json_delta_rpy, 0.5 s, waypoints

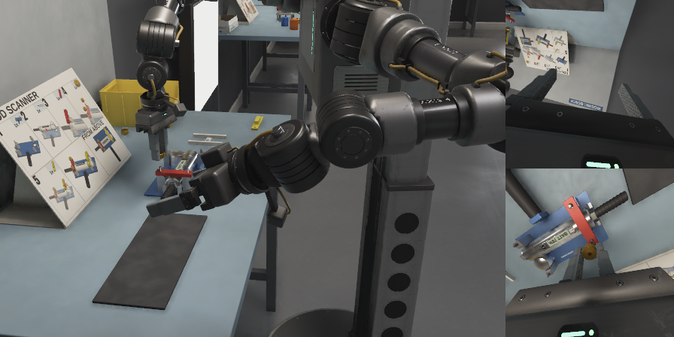R 499 1 108, 0 0 -100, 46 89 0, 23. L 395 531 271, 77 -44 -46, 50 87 0, 110. Base. Camera 312 1264 647, -3 -91 -42, -100 4 -1

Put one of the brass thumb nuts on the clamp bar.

{"right": {"position": {"x": 0.3, "y": 5.2, "z": -8.3}, "rotation": {"roll": 0.6, "pitch": -0.2, "yaw": 2.7}, "grip": 0.00}, "left": {"position": {"x": 0.2, "y": -0.9, "z": 0.4}}}
